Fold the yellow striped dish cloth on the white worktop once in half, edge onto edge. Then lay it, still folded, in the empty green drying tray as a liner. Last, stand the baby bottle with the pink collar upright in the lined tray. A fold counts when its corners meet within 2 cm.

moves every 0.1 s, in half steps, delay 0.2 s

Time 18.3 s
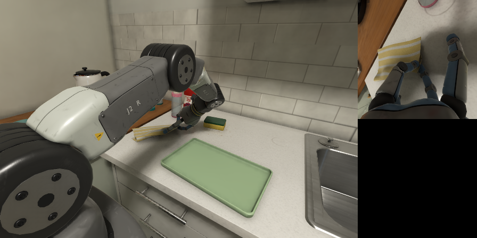C526 R500588416451575545555567449000t500495623i575500622m500507625r419500620e493513339

R451430480522456477500
R449426479524454476500
R450428477522454477500
R450430477521452475500
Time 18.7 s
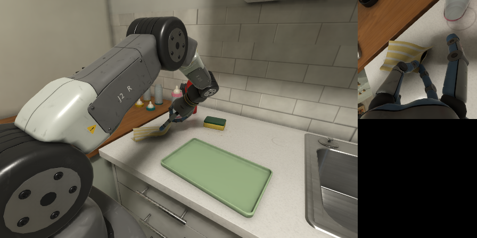C526 R490574412450576543577561480000t500495623i575500622m500507625r419500620e486497334

R447430476523452474500
R446432474523452474500
R446434474525450473500
R446436474525448473500
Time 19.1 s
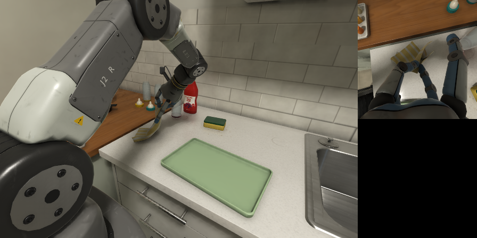C526 R480561408451578539587548515000t500495623i575500622m500507625r418500620e479488329

R445438472525450473500
R445442470525450473500
R445448466524450476500
R444458460519460480500
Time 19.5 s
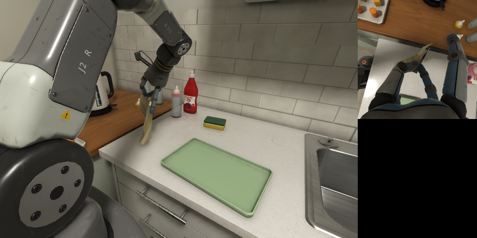C526 R469547403453581536581523554000t500495623i575500622m500507625r418500620e471479321

R443466453513472485500
R441478443507484492500
R440488437
R443494434
